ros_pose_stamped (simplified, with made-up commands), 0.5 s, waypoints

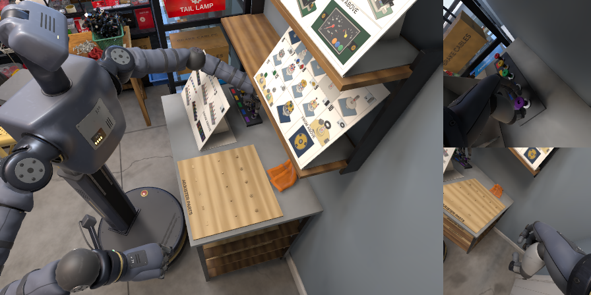R 442 -301 352, 0 0 -100, 76 65 0, 11, tips 17 28 107, 17 66 108, 6 43 74, -10 40 66, -21 39 60. L 513 561 68, 7 -12 -99, 51 -85 14, 29, tips 15 -25 124, 24 -69 126, 7 -69 125, -10 -40 66, -21 -39 59. Base. Camera 661 -401 1082, -19 55 -81, 95 31 -1
right_pose: {position: {x: 0.4416, y: -0.3005, z: 0.3516}, orientation: {x: -0.420, y: -0.908, z: -0.001, w: 0.003}}
right_gripper: {position: 0.0113}
right_thumb: {thumb_x: 0.0170, thumb_y: 0.0283, thumb_z: 0.1066}
right_index: {index_x: 0.0173, index_y: 0.0659, index_z: 0.1083}
right_middle: {middle_x: 0.0064, middle_y: 0.0433, middle_z: 0.0739}
right_ring: {ring_x: -0.0096, ring_y: 0.0401, ring_z: 0.0658}
right_little: {little_x: -0.0209, little_y: 0.0390, little_z: 0.0596}
left_pose: {position: {x: 0.5131, y: 0.5608, z: 0.0680}, orientation: {x: 0.961, y: 0.267, z: 0.017, w: 0.066}}
left_gripper: {position: 0.0294}
left_thumb: {thumb_x: 0.0152, thumb_y: -0.0246, thumb_z: 0.1243}
left_index: {index_x: 0.0240, index_y: -0.0691, index_z: 0.1257}
left_middle: {middle_x: 0.0067, middle_y: -0.0688, middle_z: 0.1252}
left_ring: {ring_x: -0.0096, ring_y: -0.0403, ring_z: 0.0656}
left_little: {little_x: -0.0211, little_y: -0.0392, little_z: 0.0593}
base: {forward: 0.0000, left: 0.0000, turn_left: 0.000}

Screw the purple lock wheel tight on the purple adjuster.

right_pose: {position: {x: 0.4416, y: -0.3004, z: 0.3516}, orientation: {x: -0.420, y: -0.908, z: -0.001, w: 0.003}}
right_gripper: {position: 0.0116}
right_thumb: {thumb_x: 0.0170, thumb_y: 0.0284, thumb_z: 0.1066}
right_index: {index_x: 0.0171, index_y: 0.0658, index_z: 0.1082}
right_middle: {middle_x: 0.0064, middle_y: 0.0434, middle_z: 0.0731}
right_ring: {ring_x: -0.0096, ring_y: 0.0400, ring_z: 0.0657}
right_little: {little_x: -0.0213, little_y: 0.0391, little_z: 0.0589}
left_pose: {position: {x: 0.5148, y: 0.5610, z: 0.0688}, orientation: {x: 0.997, y: 0.006, z: 0.000, w: 0.072}}
left_gripper: {position: 0.0119}
left_thumb: {thumb_x: 0.0158, thumb_y: -0.0379, thumb_z: 0.1220}
left_index: {index_x: 0.0231, index_y: -0.0601, index_z: 0.1243}
left_middle: {middle_x: 0.0058, middle_y: -0.0611, middle_z: 0.1239}
left_ring: {ring_x: -0.0096, ring_y: -0.0403, ring_z: 0.0641}
left_little: {little_x: -0.0210, little_y: -0.0392, little_z: 0.0578}
base: {forward: 0.0000, left: 0.0004, turn_left: 0.001}
